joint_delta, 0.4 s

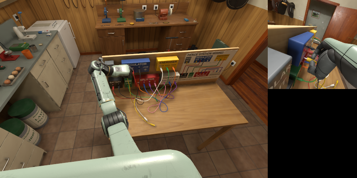R joints -107 50 57 -60 -98 98, 71 742 262, 31 36 -88, 95 -3 33, 0, tips 23 42 128, 25 66 131, 8 54 78, -14 51 70. Torso joints 729. Base. Head 83 48. Camera 39 79 847, 8 66 -74, 99 -12 0

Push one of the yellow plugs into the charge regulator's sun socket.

R501513481501499504500t500503499i501496498m500500500r500500500 B500500500
